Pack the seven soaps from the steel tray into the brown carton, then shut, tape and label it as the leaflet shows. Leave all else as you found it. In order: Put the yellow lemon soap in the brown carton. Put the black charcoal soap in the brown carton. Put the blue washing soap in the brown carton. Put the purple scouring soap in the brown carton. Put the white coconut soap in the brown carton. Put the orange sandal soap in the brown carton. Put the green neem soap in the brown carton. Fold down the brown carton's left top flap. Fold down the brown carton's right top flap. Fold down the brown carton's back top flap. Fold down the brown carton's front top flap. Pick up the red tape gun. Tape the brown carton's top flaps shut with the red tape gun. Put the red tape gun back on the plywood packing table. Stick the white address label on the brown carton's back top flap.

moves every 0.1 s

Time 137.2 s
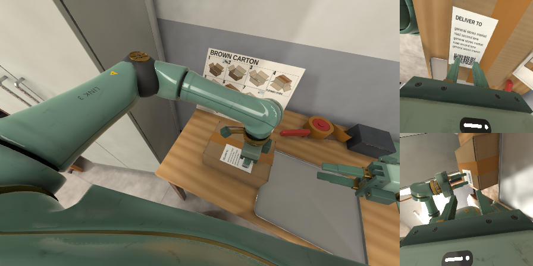C556 R586602282416537539534593485052e636532206 L545618302511599495541500591042e468549320

L476465508500500500540
L468465510500500500520
L463465511
L460465512
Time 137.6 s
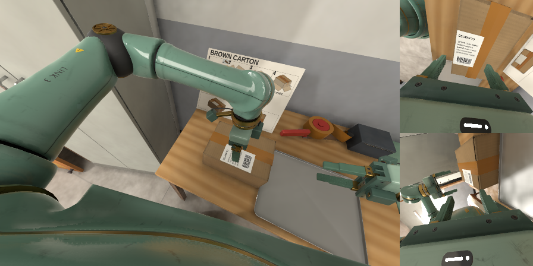C556 R586601282416537539534593485060e636532206 L533603306512599495541500591090e455539324

L459464512
L459465511
L462467511
L476479506
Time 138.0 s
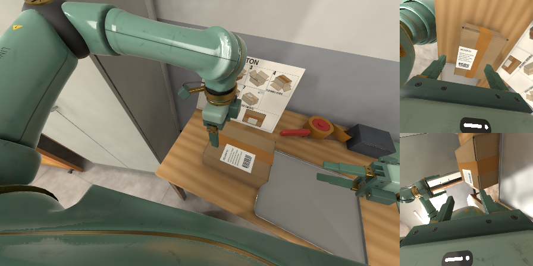C556 R586601282416537539534593485060e636532206 L517589311512599495541500591090e437529325

L491492502
hold
R500500500 L500500500
hold
